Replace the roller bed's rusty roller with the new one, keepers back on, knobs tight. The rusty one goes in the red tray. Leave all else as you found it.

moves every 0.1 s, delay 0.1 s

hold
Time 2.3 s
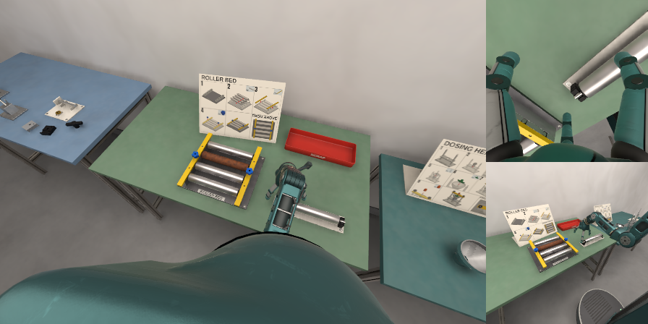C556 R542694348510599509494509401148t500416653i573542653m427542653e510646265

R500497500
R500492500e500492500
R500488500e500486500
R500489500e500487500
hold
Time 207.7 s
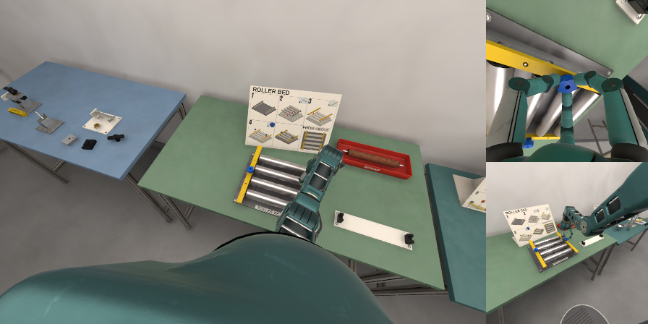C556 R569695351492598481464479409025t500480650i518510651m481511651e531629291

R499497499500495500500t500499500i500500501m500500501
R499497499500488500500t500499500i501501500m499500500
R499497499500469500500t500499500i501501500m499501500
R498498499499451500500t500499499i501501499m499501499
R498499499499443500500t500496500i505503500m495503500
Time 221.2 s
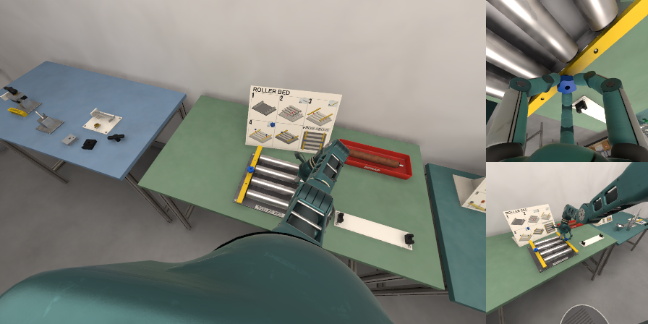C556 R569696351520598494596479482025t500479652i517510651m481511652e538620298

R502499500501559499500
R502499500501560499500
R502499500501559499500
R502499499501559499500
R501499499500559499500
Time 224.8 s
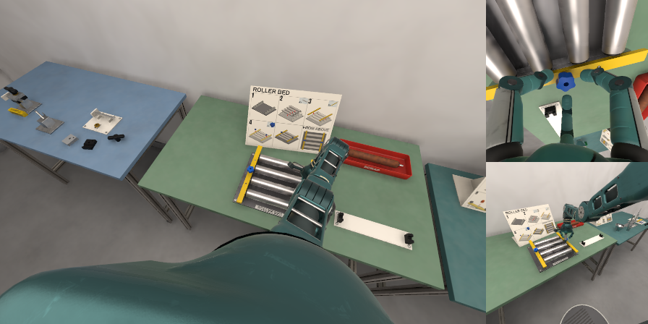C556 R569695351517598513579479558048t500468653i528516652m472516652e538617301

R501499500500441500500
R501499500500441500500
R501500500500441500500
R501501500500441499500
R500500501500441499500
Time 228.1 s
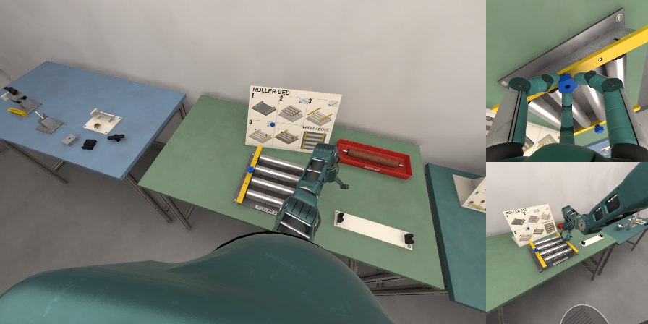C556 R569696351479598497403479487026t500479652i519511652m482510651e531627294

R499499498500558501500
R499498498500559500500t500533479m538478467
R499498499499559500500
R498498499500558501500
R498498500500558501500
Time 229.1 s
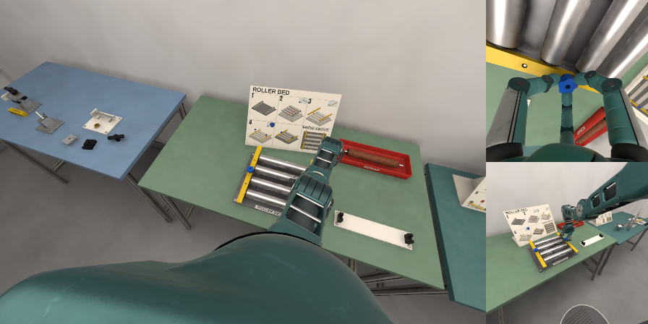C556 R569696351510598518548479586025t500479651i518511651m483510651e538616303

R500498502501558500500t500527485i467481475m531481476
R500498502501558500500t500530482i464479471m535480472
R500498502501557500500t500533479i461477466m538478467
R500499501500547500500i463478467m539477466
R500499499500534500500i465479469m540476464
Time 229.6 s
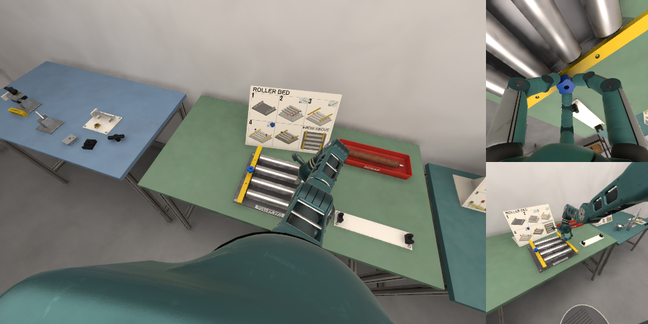C556 R569696352521598499598479499024t500479651i516509650m481511652e538619299

R499499498501525500500i466480470m540476464
R499499498501518499500
R498499498500511499500
Ri466480470m540475464
Rm541475464
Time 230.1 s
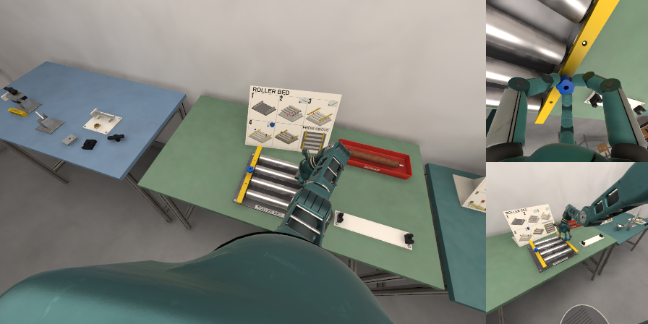C556 R569696352518598492590480461024t500479651i516509650m480511652e537622296

R499499498m541475463
Rm541474462
Rt500525486i472483479m534479474
Rt500509496i489494495m513492494
R499499498500502499500t500499500i500500501m500500501
R500499498t500499500i501500500m499500500
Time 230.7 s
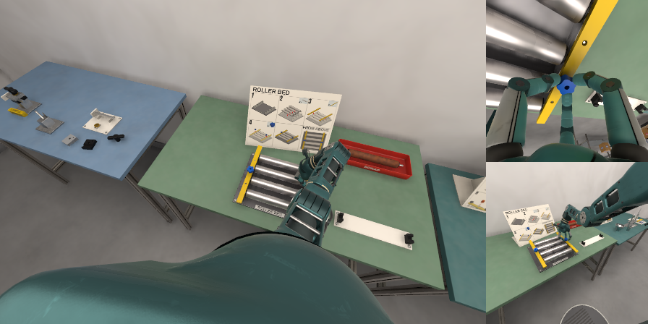C556 R569696352518598491589480460026t500479651i517510651m480512653e537622296

R500498498500502499500t500498500i500500499m499501499
R501494498t500498500i500500499m499501499
R501487498t500494500i504503499m494503499
R505479492503501498500t500486501i512507500m490506500
R509473485506501495500t500480501i516510501m486508500
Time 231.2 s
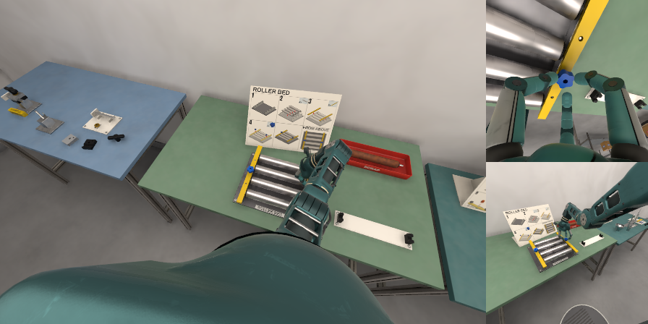C556 R569691351519598492588479458035t500474651i520512651m476514652e536623295

R515472474509502491500t500480501i518511501m485509500
R520475465512502489500t500481500i518510501m484509500
R523477459514502487500t500483500i517510501m484509500
R526477457516503486500t500486500i515509500m486508500
R527480455517503485500
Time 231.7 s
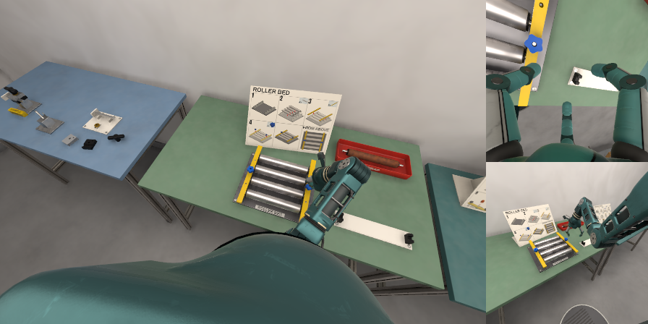C556 R580677335537592512582473449091t500444652i546527653m454527653e530638276

R528483455518502485500
R528485455517502485500
R526488456517503486500
R521492464514502488500
R515495476509501491500
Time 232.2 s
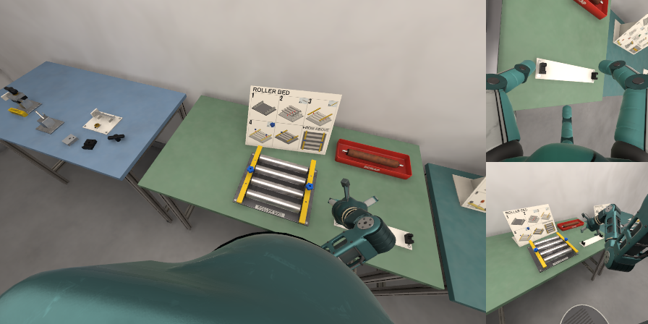C556 R594668312560571537572473436106t500439652i553531652m447530653e519647254

R509498488505501495500
hold
hold
hold
hold
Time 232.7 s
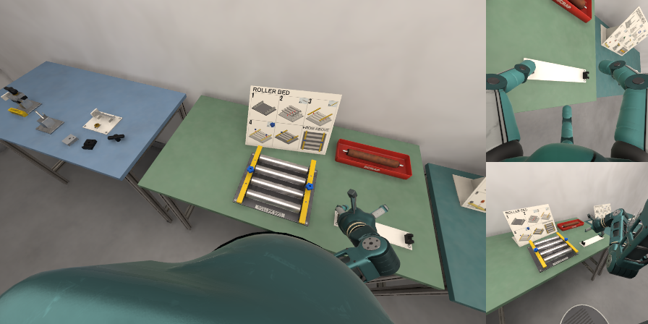C556 R598667307564564541570472434106t500439652i553531652m447530653e515648250

hold
hold
R500500500
hold
hold
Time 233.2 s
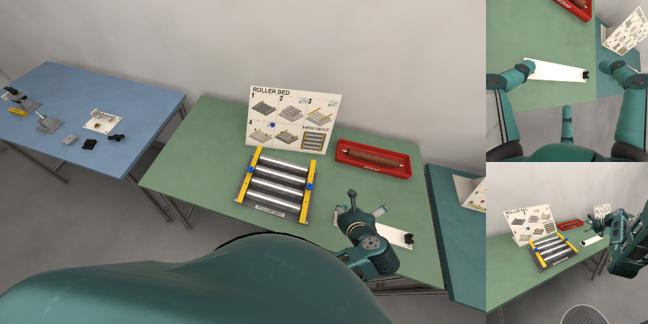C556 R598667307565564541570472434106t500439652i553531652m447530653e515648250

hold
hold
hold
hold
hold
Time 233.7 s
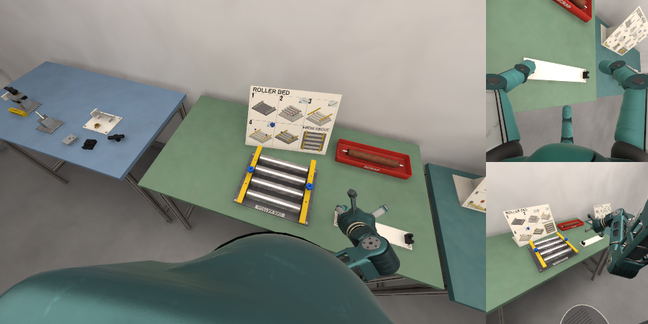C556 R598667307565564541570472434106t500439652i553531652m447530653e515648250

done
